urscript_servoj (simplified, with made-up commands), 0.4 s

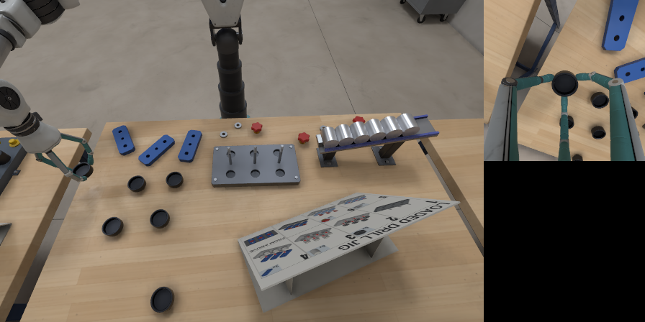R joints 81 58 -87 58 -92 82 90, 605 -486 93, 0 0 -100, 0 100 0, 50, tips 0 -31 198, 28 17 199, -27 15 199. Torso joints 432. Base. Camera 986 22 679, -54 0 -84, 5 100 -3
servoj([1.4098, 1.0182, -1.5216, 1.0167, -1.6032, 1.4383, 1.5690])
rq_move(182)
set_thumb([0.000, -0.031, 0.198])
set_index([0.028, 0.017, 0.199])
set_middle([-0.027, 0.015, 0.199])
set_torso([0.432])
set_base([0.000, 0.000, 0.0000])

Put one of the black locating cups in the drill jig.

servoj([1.4138, 1.0179, -1.5208, 1.0158, -1.6030, 1.4451, 1.5685])
rq_move(204)
set_thumb([0.000, -0.015, 0.195])
set_index([0.007, 0.003, 0.192])
set_middle([-0.007, 0.004, 0.193])
